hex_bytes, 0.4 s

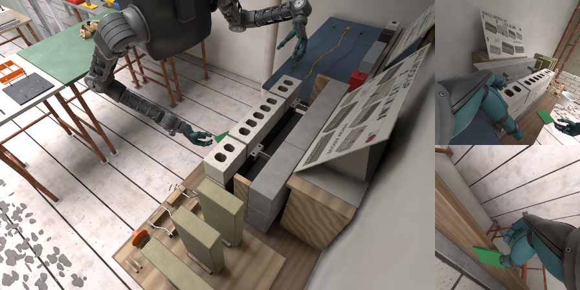R -98 953 814, 99 0 -12, 0 100 0, 32, tips 15 24 124, 24 70 125, 6 70 125, -10 40 66. L 280 632 1045, -61 70 -37, -44 9 89, 96, tips 15 12 123, 21 -106 124, 4 -106 125, -13 -107 122. Base. Camera 1672, -5 78 63, 100 6 0

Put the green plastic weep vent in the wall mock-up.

7D97E4964800800800C4D8028068008007F38018007F580180080D7FF800800800800800800000800800800800800800800800800800800800800800800
